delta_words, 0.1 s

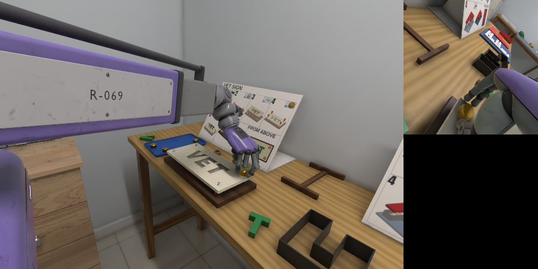R 137 324 556, 0 100 -1, 65 -1 -76, 31, tips 15 24 122, 24 70 123, 6 70 122, -8 31 77, -18 32 70. Base. Camera 391, 1 36 93, 100 -2 0

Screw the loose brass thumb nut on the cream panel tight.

R down 1 ccw 15t500500500i500500500m500499500r500500500l500501500
